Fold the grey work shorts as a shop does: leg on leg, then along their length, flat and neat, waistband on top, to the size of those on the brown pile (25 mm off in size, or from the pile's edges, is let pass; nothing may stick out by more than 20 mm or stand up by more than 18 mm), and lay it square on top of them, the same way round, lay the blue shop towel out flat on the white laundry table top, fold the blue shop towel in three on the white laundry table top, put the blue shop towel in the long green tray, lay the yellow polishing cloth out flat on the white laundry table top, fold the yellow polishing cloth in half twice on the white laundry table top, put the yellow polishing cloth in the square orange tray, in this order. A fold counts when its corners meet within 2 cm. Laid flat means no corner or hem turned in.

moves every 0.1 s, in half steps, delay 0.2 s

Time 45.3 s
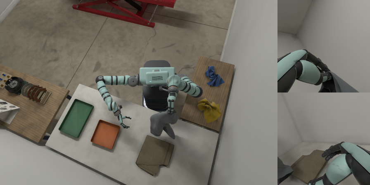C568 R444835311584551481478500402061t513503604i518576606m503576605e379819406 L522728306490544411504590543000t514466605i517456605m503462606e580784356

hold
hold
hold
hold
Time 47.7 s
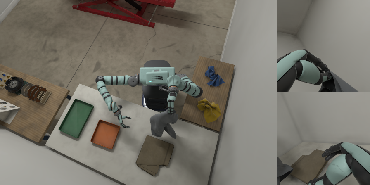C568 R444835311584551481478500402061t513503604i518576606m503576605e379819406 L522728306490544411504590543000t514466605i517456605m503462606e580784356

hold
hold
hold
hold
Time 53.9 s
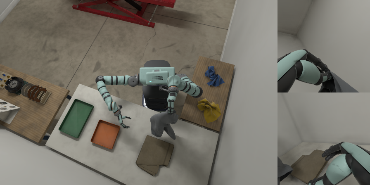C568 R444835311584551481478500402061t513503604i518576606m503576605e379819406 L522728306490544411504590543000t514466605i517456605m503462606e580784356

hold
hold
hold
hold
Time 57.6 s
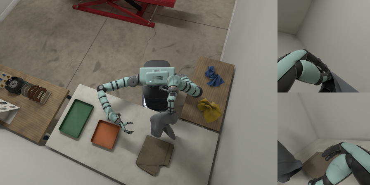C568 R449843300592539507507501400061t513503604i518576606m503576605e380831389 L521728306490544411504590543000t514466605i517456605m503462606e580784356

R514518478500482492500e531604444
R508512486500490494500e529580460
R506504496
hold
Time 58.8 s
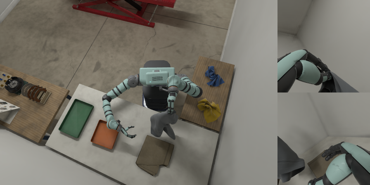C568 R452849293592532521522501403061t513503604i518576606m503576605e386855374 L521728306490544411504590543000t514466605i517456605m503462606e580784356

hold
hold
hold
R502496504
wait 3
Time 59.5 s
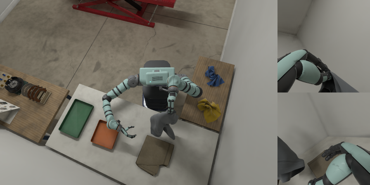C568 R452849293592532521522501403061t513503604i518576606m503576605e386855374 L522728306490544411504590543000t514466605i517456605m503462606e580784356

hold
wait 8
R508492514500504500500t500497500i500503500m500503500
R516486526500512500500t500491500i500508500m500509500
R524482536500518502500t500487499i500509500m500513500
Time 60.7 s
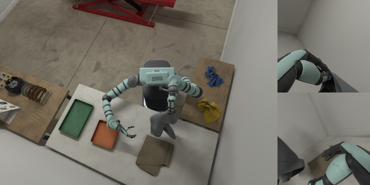C568 R452849294592532521522501403061t513503604i518576606m503576605e386855374 L522728306490544411504590543000t514466605i517456605m503462606e580784356

R527478542500522504500i500508499
R529478542500524504500i500505499
R531480540500526504500i500503499
R534482534500524502500
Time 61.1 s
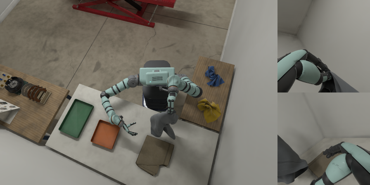C568 R457846300594534509510501400081t513491604i518586605m503588605e381849382 L521728306490544411504590543000t514466605i517456605m503462606e580784356

R536482532500524502500
R538482533500524504500
R544482531502522502500
R548484521502524502500
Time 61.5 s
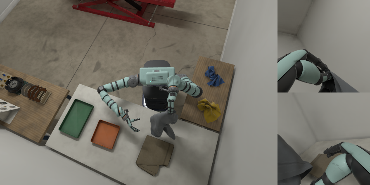C568 R464842307593536491490501400081t513490603i518589604m503589605e379834389 L522728306490544411504590543000t514466605i517456605m503462606e580784356

R548484513500526502500
R540484511498520502500
R530486508498514502500
R518492506
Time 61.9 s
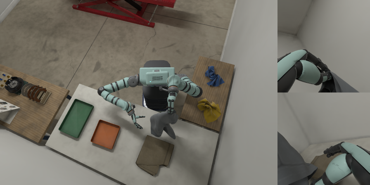C568 R474840311589538475472501404081t513490603i518589604m503589605e381834383 L522728306490544411504590543000t514466605i517456605m503462606e580784356

hold
hold
hold
hold
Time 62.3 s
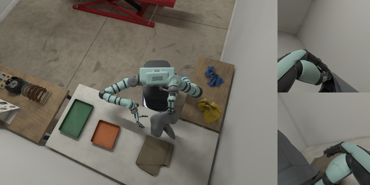C568 R478838312587539469466500406081t513490603i518589604m503589605e384835378 L522728306490544411504590543000t514466605i517456605m503462606e580784356

hold
hold
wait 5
R502490506506502498500
R504484508514502498500
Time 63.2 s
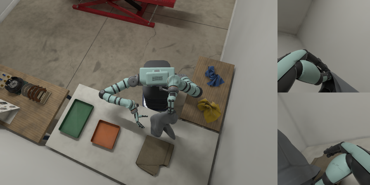C568 R478838312587539469466500406081t513490603i518589604m503589605e384835378 L522728306490544411504590543000t514466605i517456605m503462606e580784356

R506480508520500498500
R508478510524500496500
R506478510524502496500
R504480512526502496500
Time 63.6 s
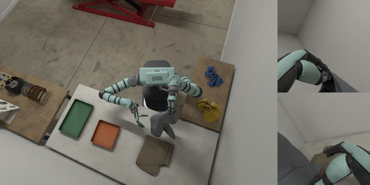C568 R479835313588540473466512407081t513490603i518589604m503589605e384833377 L522728306490544411504590543000t514466605i517456605m503462606e580784356

R504484512526500496500
R506486512526500498500
R506488512526500498500
R506492510524502496500
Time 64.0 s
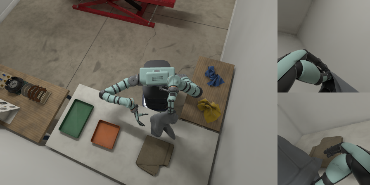C568 R480832316589542480465532412081t513490603i518589604m503589605e386829375 L522728306490544411504590543000t514466605i517456605m503462606e580784356

R506496508518502496500
R508498506510500498500
R514500504
R522502502
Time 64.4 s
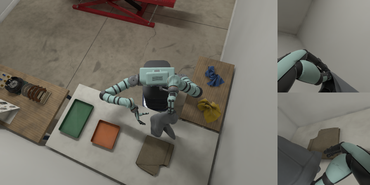C568 R481831318590542486466547418081t513490603i518589604m503589605e388828372 L522728306490544411504590543000t514466605i517456605m503462606e580784356

R530506500
R534508496
R538510497
R540512497
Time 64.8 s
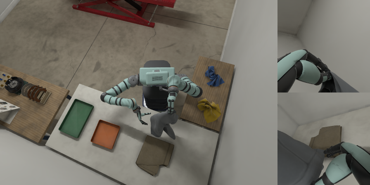C568 R486832317590542487466547419081t513490603i518589604m503589605e391828368 L522728306490544411504590543000t514466605i517456605m503462606e580784356

R532512496
R522508498
hold
hold
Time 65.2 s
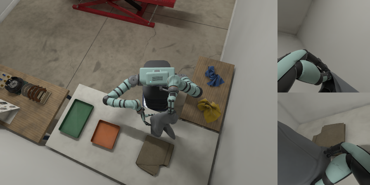C568 R493835316590543487466547419081t513490603i518589604m503589605e396829361 L522728305490544411504590543000t514466605i517456605m503462606e580784356

R502496504
hold
hold
hold
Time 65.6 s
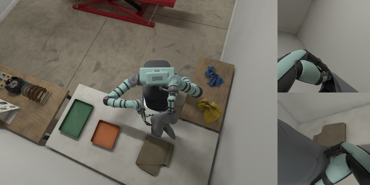C568 R494836316590542487466547419081t513490603i518589604m503589605e397830360 L522728306490544411504590543000t514466605i517456605m503462606e580784356

R500496502
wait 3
R504496500t500507501i500497501m500497500
R508496498t500509501i500495501m500495500
R508496500t500508501m500495500
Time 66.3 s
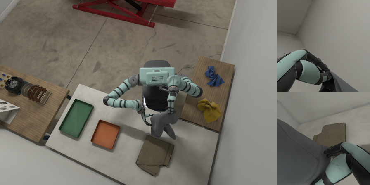C568 R494836315590542487466547419081t513490603i518589604m503589605e397830360 L522728306490544411504590543000t514466605i517456605m503462606e580784356

R508496500t500506500i500495500m500495500
R510496500t500505500i500495500m500495500
R510496500t500505500i500495500m500495500
Rt500506500i500495500m500495500
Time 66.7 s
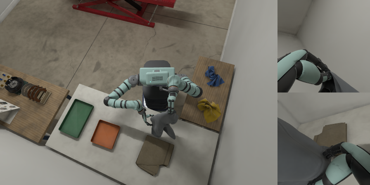C568 R496835315590542487466547419070t513500605i518582605m503583605e398830359 L522728306490544411504590543000t514466605i517456605m503462606e580784356

Rt500506500i500495500m500495500
Rt500505500i500495500m500495500
Rt500505500i500495500m500495500
Rt500504500i500495500m500495500
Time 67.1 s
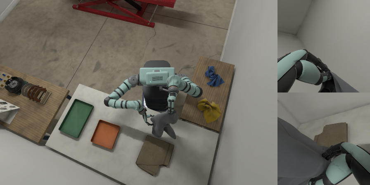C568 R497835314590542487466547419057t513507604i518575605m504577605e399829358 L522728306490544411504590543000t514466605i517456605m503462606e580784356

Rt500504500i500495500m500495500
Rt500504500i500495500m500495500
Ri500495500m500495500
Rt500503500i500495500m500495500
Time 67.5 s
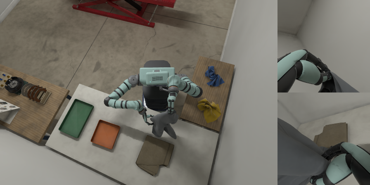C568 R497835314590542487466547419046t513511605i518569605m504570605e399829358 L522728306490544411504590543000t514466605i517456605m503462606e580784356

Rt500504500i500495500m500495500
Ri500495500m500495500
Rt500504500i500495500m500495500
Rt500504500i500495500m500495500
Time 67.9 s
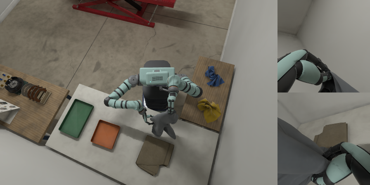C568 R497835314590542487466547419036t513515605i518563605m504564605e399829358 L522728306490544411504590543000t514466605i517456605m503462606e580784356

Rt500504500i500495500m500495500
Rt500504500i500495500m500495500
Rt500504500i500495500m500495500
Rt500505500i500494500m500495500
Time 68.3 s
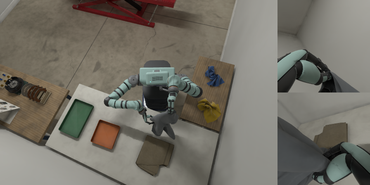C568 R497835314590542487466547419026t513520605i518557605m504558605e399829358 L522728306490544411504590543000t514466605i517456605m503462606e580784356

Rt500505500i500494500m500495500
Rt500505500i500494500m500495500
Rt500505500i500494500m500495500
Rt499505500i500494500m500495500
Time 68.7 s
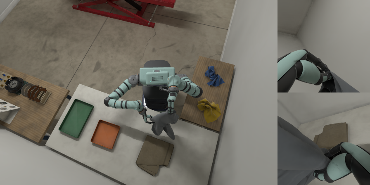C568 R497835314590542487466547419014t513525605i518550606m504552605e399829358 L522728306490544411504590543000t514466605i517456605m503462606e580784356

Rt499505500i500493500m500495500
Rt500505500i500493499m500494500
Rt500506500i500493498m500494500
Rt500507499m500494499
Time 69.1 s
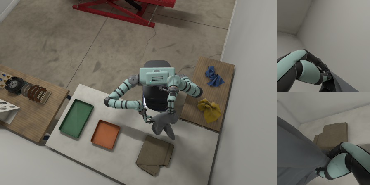C568 R497835314590542487466547419002t513530605i518544606m504546606e399829358 L522728306490544411504590543000t514466605i517456605m503462606e580784356

Rt500507499i500497499
Rt502518493i498488495m500494497
Rt504530485i497480490m501490494
Rt505538478i496475485m501487492
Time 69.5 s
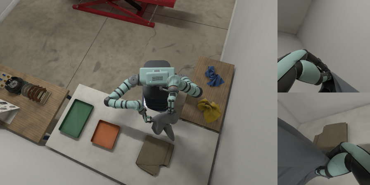C568 R497835314590542487466547419000t512531606i519543606m504542606e399829358 L522728306490544411504590543000t514466605i517456605m503462606e580784356

Rm502489493
hold
Rt505536479
hold
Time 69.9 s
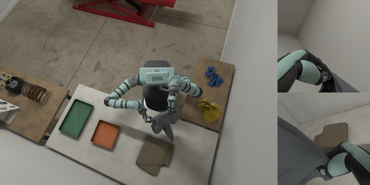C568 R497835314590542487466547419000t513533605i518542605m503539605e399829358 L522728306490544411504590543000t514466605i517456605m503462606e580784356

hold
hold
Ri496475486
hold
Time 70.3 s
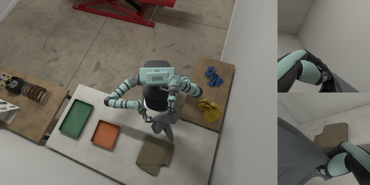C568 R497835314590542487466547419000t513533605i518542605m503539605e399829358 L522728306490544411504590543000t514466605i517456605m503462606e580784356

hold
hold
hold
hold
hold
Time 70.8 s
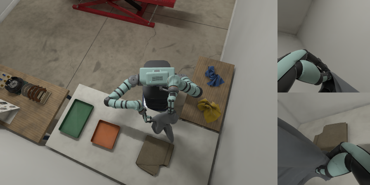C568 R497835314590542487466547419000t513533605i518541605m503539605e399829358 L522728306490544411504590543000t514466605i517456605m503462606e580784356

hold
hold
hold
hold
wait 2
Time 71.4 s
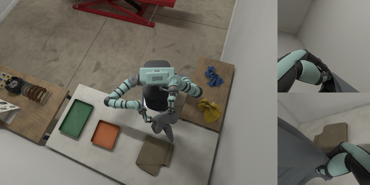C568 R497835314590542487466547419000t513533605i518541605m503539605e399829358 L522728306490544411504590543000t514466605i517456605m503462606e580784356

hold
hold
hold
hold
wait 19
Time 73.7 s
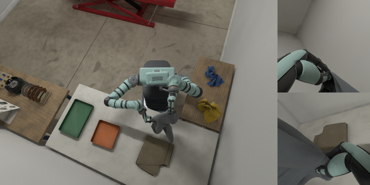C568 R497835314590542487466547419000t512533605i518541605m503539605e399829358 L522728306490544411504590543000t514466605i517456605m503462606e580784356

hold
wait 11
R492488502498498506500 L506500502
R480478502494494512500 L510506500
R470466500492492516500 L516508498502500500500
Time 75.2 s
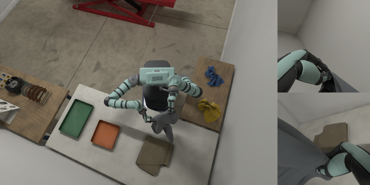C568 R497835314590542487466547419000t512533605i518541605m503540605e399829358 L522728306490544411504590543000t514466605i517456605m503462606e580784356

R466460498490492518500 L520510496
R466456500488490520500 L522514496504500500500
R464454500488490522500 L524516496
R464452498490490522500 L522516496502500500500
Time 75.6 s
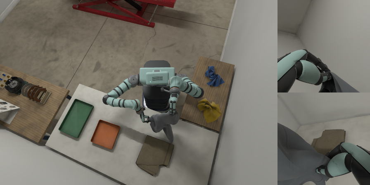C568 R490830314585552489465538414000t512533605i518541605m503540605e397824362 L525731304490544411504590544000t514466605i517456605m503462606e583786355

R466452498490490520500 L520516496504500500500
R468454500488490520500 L520516494
R472454504488490522500 L520516494504500500500
R474450506486492522500 L518518496504500500500
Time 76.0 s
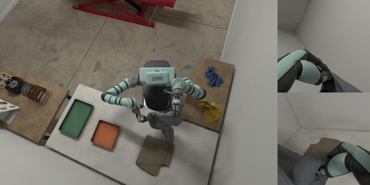C568 R482820313576564491467526409000t512533605i518541605m503540605e395818366 L529735303490547412504588547000t514466605i517456605m503462606e588789354

R472448506486496522500 L518518496504500500500
R472448508486498522500 L518518496506500500500
R474446510484498522500 L518516494506500498500
R474446508486498522500 L520516494504500498500e522512500
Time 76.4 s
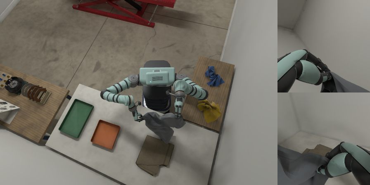C568 R475810313565575488470511405000t512534605i518541605m503540605e396812369 L533740301491549413504587549000t514466605i517456605m503462606e592792353

R474448506486498522500 L518520494504500500500
R476446506484498522500 L518520494506500500500
R478444506484498522500 L518522492506500500500
R480446502486500522500 L516522492506500500500
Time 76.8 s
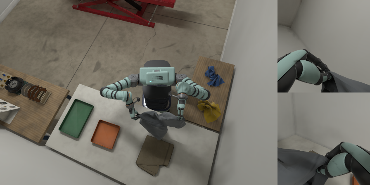C568 R468799314552583480471496404000t512534605i518541605m503540605e397805373 L537745299491552415505585552000t514466605i517456605m503462606e597794353

R482446502486500522500 L514522492
R484444506484498522500 L514520494504500498500
R486444508484498522500 L512520496506500498500
R486444510486500520500 L508520496506500500500
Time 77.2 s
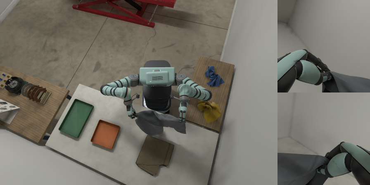C568 R463788314537588471474480405000t512534605i518541605m503540605e400799375 L540751296491556417505583555000t514466605i517455605m503462606e601797353

R486444512484502518500 L506520496508500500500
R486446512484502516500 L504522498508500498500
R486446512484504516500 L504522498508500498500
R490446512484504516500 L502522498510500500500
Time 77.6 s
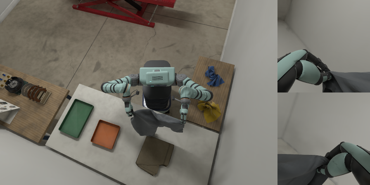C568 R459776315523589461479466408000t512534605i518541605m503540605e403793378 L542756294491560420506580559000t514466605i517455605m503462606e603799353

R492444512484504514500 L502520498510500500500
R492444510484506514500 L502522498508500498500
R492446510484506516500 L504524498508500498500
R492446510484504516500 L502524496510500498500
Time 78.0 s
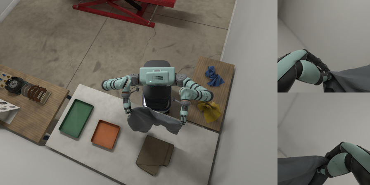C568 R456765317512586451481453414000t512534605i518541605m503540605e406788380 L543762293492565425507576565000t514466605i517455605m503462606e604801352

R490448510484504514500 L502522496508500500500
R492458508486504512500 L500516498506500500500
R496470506490502508500 L500510500506500498500
R500482506 L500504502
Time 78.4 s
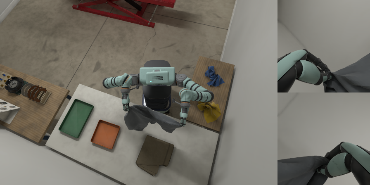C568 R454753318500581441484442420000t512534605i518541605m503540605e409783383 L543768292492570429507572569000t514466605i517455605m503462606e606802352

R500492504498500502500
R500496504
hold
hold
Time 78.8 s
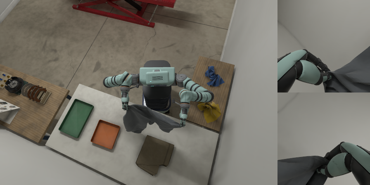C568 R453750319496578438486438423000t512534605i518541605m503540605e410782384 L543770292493572431508570571000t514466605i517455605m503462605e606803352

hold
hold
E500497
E502479
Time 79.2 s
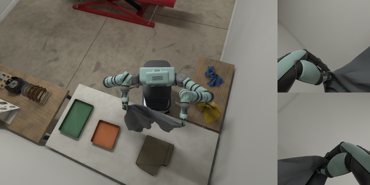C568 R453750319496578438486438423000t512534605i518540605m503540605e410782384 L543770292493572431508570571000t514466605i517455605m503462605e606803352

E504449
E507418
E509401
E509404
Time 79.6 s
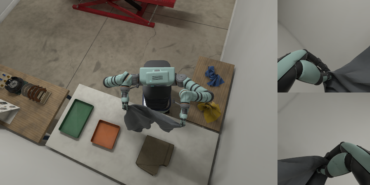C568 R453750319496578438486438423000t512534605i518540605m503540605e410782384 L543770292493572431508570571000t514466605i517455605m503462605e606803352

E506427
hold
hold
hold
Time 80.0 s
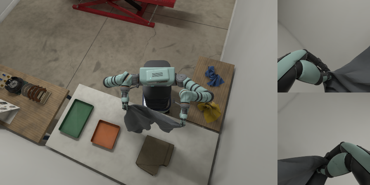C568 R453750319496578438486438423000t512534605i518540605m503540605e410782384 L543770292493572431508570571000t514466605i517455605m503462605e606803352

hold
hold
hold
hold
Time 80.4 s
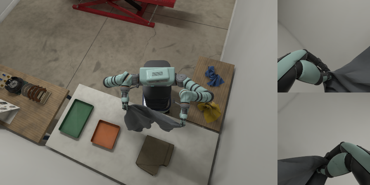C568 R453750319496578438486438423000t512534605i518540605m503540605e410782384 L543770292493572431508570571000t514466605i517455605m503462605e606803352

hold
hold
hold
hold
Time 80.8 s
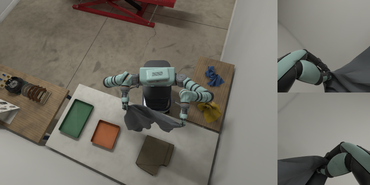C568 R453750319496578438486438423000t512534605i518540605m503540605e410782384 L543770292493572431508570571000t514466605i517455605m503462605e606803352

hold
hold
hold
hold
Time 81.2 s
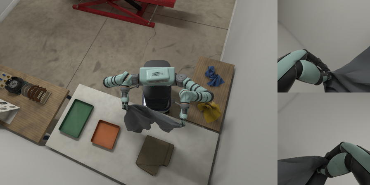C568 R453750319496578438486438423000t512534605i518540605m503540605e410782384 L543770292493572431508570571000t514466605i517455605m503462605e606803352

hold
hold
hold
hold
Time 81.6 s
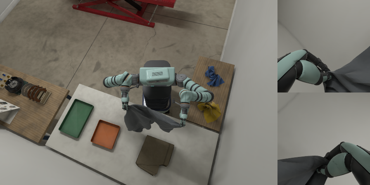C568 R453750319496578438486438423000t512534605i518540605m503540605e410782384 L543770292493572431508570571000t514466605i517455605m503462605e606803352

hold
hold
hold
hold
